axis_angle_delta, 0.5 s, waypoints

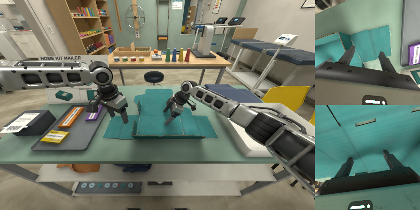R 539 -49 18, -1 47 -89, -100 -2 0, 89. L 446 172 106, 3 -3 -100, 49 87 -1, 70. Base. Head 0 40. Camera 123 0 449, 77 0 -64, 0 -100 0

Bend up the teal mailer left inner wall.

right position: -0.1 -0.1 -1.6; rotation: -0.83 -0.16 -0.53 0.9; gripper: 8.8
left position: 3.7 6.0 -4.8; rotation: -0.09 0.10 0.99 28.5
base: 0.0 0.0 0.0
head: -0.1 0.0
